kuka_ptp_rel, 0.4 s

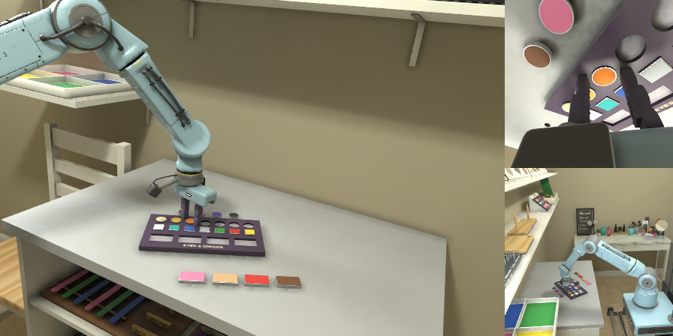R joints 20 57 -11 87 4 44 -39, 581 -263 27, 0 0 -100, -20 -98 0, 32. Torso joints 530. Camera -145 -758 478, 86 39 -34, 45 -89 10

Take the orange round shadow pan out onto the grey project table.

PTP_REL {A1 0.27, A2 0.17, A3 0.04, A4 -0.31, A5 -0.09, A6 0.14, A7 -0.23}
GRIP(0.4)
